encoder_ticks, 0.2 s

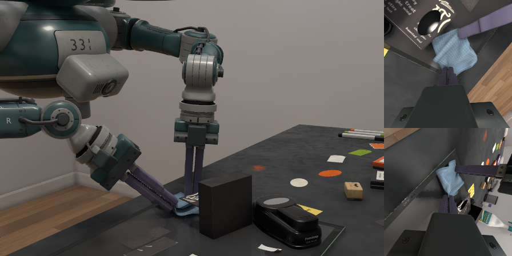R joints 47 49 -73 113 50 -40 -74, 380 -51 34, 43 58 -69, 47 51 72, 2. L joints 77 15 -92 75 85 -81 7, 362 41 21, -8 -7 -99, -79 -60 10, 4. Torso joints 466. Camera 826 -584 300, -58 79 -20, 81 59 -3
2587,2607,1217,3330,2621,1598,1207,2,2929,2214,1002,2896,3020,1128,2130,4,466

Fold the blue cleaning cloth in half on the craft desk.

2587,2607,1217,3331,2621,1597,1208,3,2928,2210,999,2885,3020,1125,2123,8,466
